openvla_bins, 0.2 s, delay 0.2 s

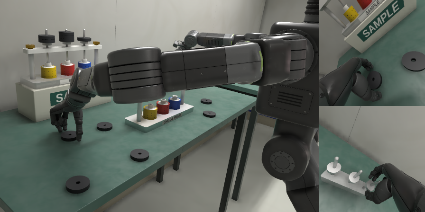R 65 -191 1459, -9 93 36, -71 -31 63, 36, tips 15 20 124, 24 72 125, 7 72 125, -10 40 66, -21 39 59. L -291 86 858, -9 94 34, 77 28 -57, 75, tips 15 -2 124, 24 -92 125, 6 -92 125, -10 -40 66, -21 -39 60. Base. Camera 1272, 9 -93 -35

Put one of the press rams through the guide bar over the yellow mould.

128 128 128 128 128 128 65 128 130 128 128 125 128 128 125 128 128 128 128 128 128 128 128 128 128 128 128 128 200 128 128 128 128 128 128 128 128 128 128 128 128 128 128 128 128 128 128
